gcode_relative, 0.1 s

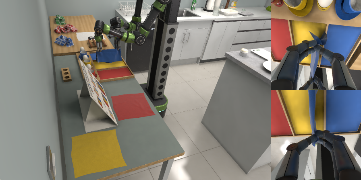R 387 78 931, 0 7 -100, 2 -100 -7, 0, tips 0 -5 141, 12 7 144, -12 7 144. L 561 83 934, 0 6 -100, 1 -100 -6, 0, tips 0 3 141, 12 -6 144, -12 -9 144. Base. Camera 865 1634 1685, -33 -73 -60, -93 35 8

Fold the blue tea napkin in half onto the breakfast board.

T1 G91 G1 X0.2 Y-8.8 Z-3.0 A0.7 B-0.1 C0.1 S0.0
T2 G91 G1 X0.2 Y-9.6 Z-3.0 A0.6 B0.0 C0.0 S0.0
